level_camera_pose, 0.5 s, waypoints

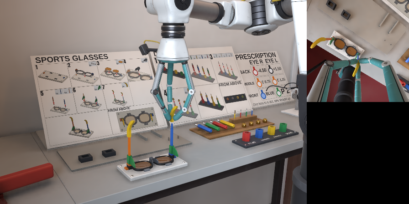R 47 239 806, -1 100 1, 83 0 56, 6, tips 0 -7 199, 8 6 199, -10 6 199. Camera 369, 0 24 97, 100 0 0
R512560451499600501583500556006t500500500i500500500m500500500

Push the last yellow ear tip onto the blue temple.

R512561451500600500583500556000t500503499i493497497m506497498
